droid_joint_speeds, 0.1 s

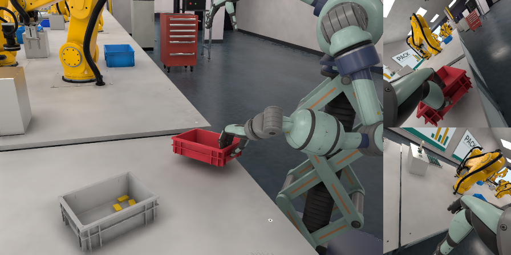R joints 112 7 -87 99 -106 93 -89, 496 89 419, 0 0 -100, 100 0 0, 96, tips 15 -12 123, 21 106 124, 4 106 125, -13 107 122. L joints -32 13 46 123 72 -71 -58, 294 423 68, 26 -4 -97, -86 44 -25, 0, tips 15 -41 124, 19 -55 124, 5 -50 125, -11 -47 118. Torso joints 380. Camera -2 1288 549, 42 -82 -40, -88 -47 3

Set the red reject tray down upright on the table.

[0.01, 0.00, 0.01, 0.00, 0.01, 0.01, -0.01, 0.00, 0.000, 0.000, 0.000, 0.000, 0.000, 0.000, 0.000, 0.000, 0.000, 0.000, 0.000, 0.000, -0.07, 0.02, -0.14, -0.14, 0.02, 0.21, -0.13, 1.00, 0.000, 0.000, 0.000, 0.000, 0.000, 0.000, 0.000, 0.000, 0.000, 0.000, 0.000, 0.000, -0.007]
